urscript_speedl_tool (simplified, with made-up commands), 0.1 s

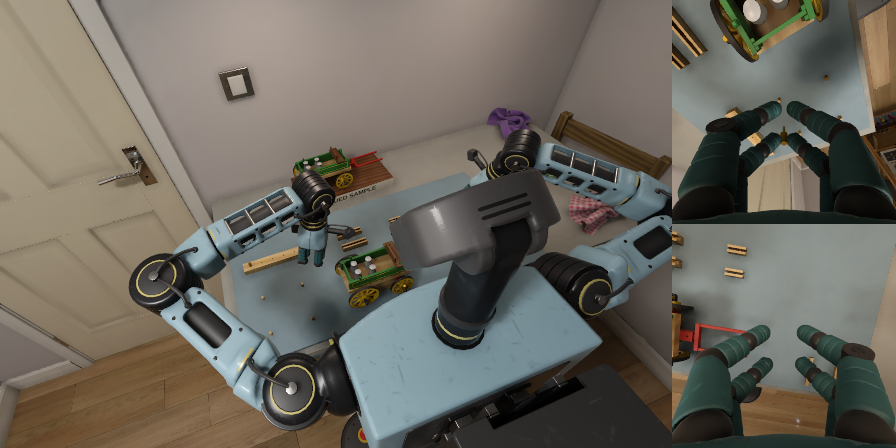R 304 643 635, -17 94 30, 87 0 49, 24, tips 19 -20 131, 19 20 131, -19 20 131, -19 -20 131. L -110 657 494, -14 99 3, -16 1 -99, 4, tips 19 10 131, 19 -10 131, -19 -10 131, -19 11 132. Base. Camera 1629, -6 74 67, 100 8 0

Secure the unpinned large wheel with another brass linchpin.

right: speedl(in_tool([0.000, 0.000, 0.000, 0.00, 0.00, 0.00]), a=5)
right: rq_move(200)
right: set_thumb([0.000, 0.000, 0.000])
right: set_index([0.000, 0.000, 0.000])
right: set_middle([0.000, 0.000, 0.000])
right: set_ring([0.000, 0.000, 0.000])
left: speedl(in_tool([0.230, 0.034, -0.024, 0.20, -0.03, 1.46]), a=5)
left: rq_move(246)
left: set_thumb([0.000, 0.000, 0.000])
left: set_index([0.000, 0.000, 0.000])
left: set_middle([0.000, 0.000, 0.000])
left: set_ring([0.000, 0.000, 0.000])
set_base([0.000, 0.000, 0.00])
